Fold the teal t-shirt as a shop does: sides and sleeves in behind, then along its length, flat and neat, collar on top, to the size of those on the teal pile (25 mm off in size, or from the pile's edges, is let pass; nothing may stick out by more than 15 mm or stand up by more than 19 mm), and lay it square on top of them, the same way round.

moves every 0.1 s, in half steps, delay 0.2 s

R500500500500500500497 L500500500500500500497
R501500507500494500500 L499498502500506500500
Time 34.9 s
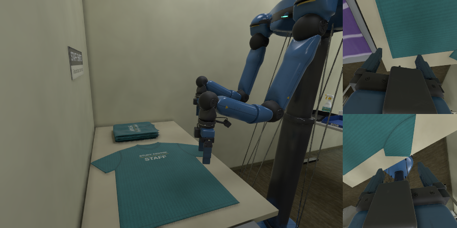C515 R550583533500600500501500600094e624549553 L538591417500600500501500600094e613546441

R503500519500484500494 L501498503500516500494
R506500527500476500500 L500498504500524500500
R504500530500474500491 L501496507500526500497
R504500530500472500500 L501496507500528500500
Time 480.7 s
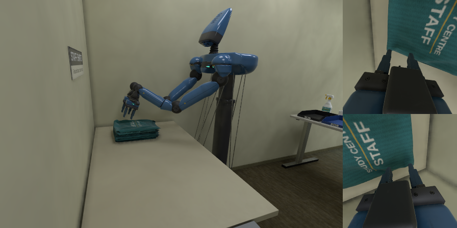C515 R406600610467593488412464468046e493580644 L419599574466593488588536532046e512575573

B516501500
B512501500
B507500500
hold
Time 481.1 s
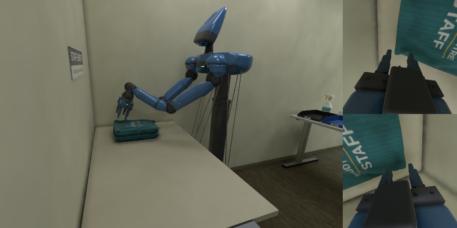C515 R397600607467594488412465468046e484580641 L410600571466593488588536532046e504575570

hold
hold
hold
hold
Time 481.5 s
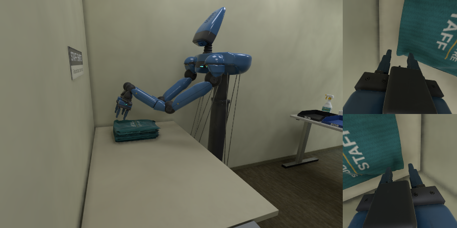C515 R395600607467593488412465468046e482580640 L409600571466593487588536532046e502575570

hold
hold
hold
R504500502501500498504 L512500507502500501503
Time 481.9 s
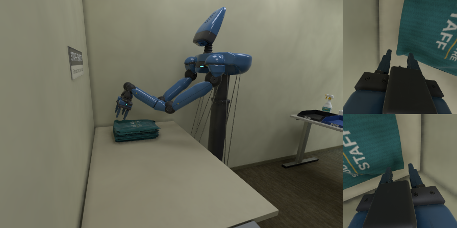C515 R396600606467593488412464468046e482580640 L409600571466593488588536532046e502575570

R504504500502500494503 L521502511503502499495
R504508500503500493500 L526506516503502499500
R504508500503500493500 L529508519504502500492
R506512501503500493500 L534512521504502500500
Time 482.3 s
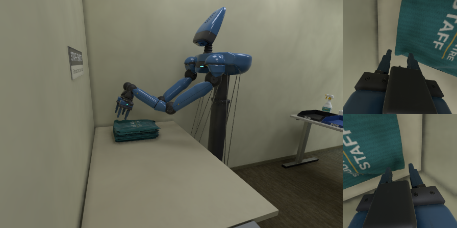C515 R396600607469594489411466468050e482579640 L411600572466593489588535532046e503577570

R506514501503500493504 L536512522504502500496
R506516501502500490500 L537516520505502498500
R507518499503500488507 L536518522505502498496
R506520501505500489500 L538518523507502499500
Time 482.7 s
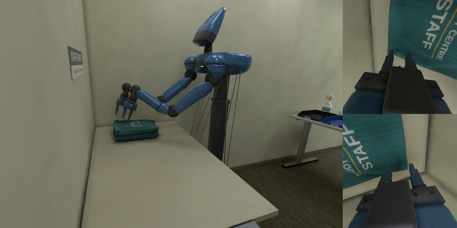C515 R397603607474596491410473467049e481578639 L418602577466594492588534532034e509583571

R506524501505500489500 L539520521507502499496
R507524499504500491500 L539522521505502498500
R509522500504500491500 L541524522506502496500
R508524501505500489500 L542528523509502495500
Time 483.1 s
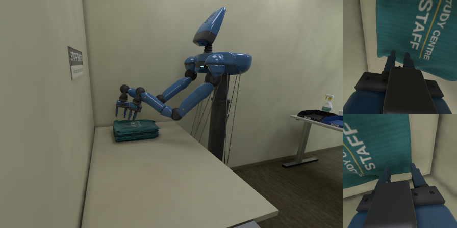C515 R398608607483598494407482467056e479575639 L427606581467594497589532532026e515589571

R508528501504500491505 L541530520512502492500
R508530501502500490500 L533532514513502490500
R506528501502500490500 L525534509510502491500
R501524503503500493500 L514530502510502491500
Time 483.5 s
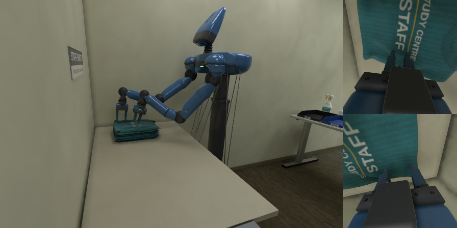C515 R400614607490599497406490466056e478574638 L436613586471595504591527532026e522595571

R500520504502500494500 L507526494510500491500
R499516508502500496497 L502520490508500492500
R498512510502500496500 L503516488507502494500
R496506514 L506510487
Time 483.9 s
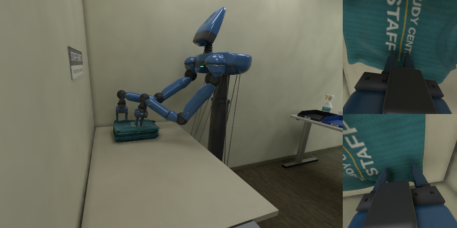C515 R401620607497600499406497466061e477571637 L439619587477597512593518534026e524597569

R494502513 L509504484
R496500514 L510500482
R495498515 L510500482
R495500515 L508502482
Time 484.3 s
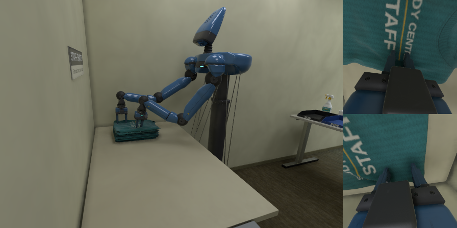C515 R400622610498600500406498466058e475570638 L440622584480597515593514533026e525597567

R494500513 L506502481
R494500513 L508500482
R494500513 L507500483
R494500515 L507500483
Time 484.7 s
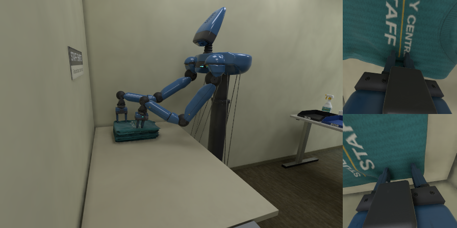C515 R399622613498600500406498466058e475570640 L442622580480597515593514533026e527599565

R495500515 L508500482
R495500515 L508500482
R496500514 L507500483
R496498514 L505500483
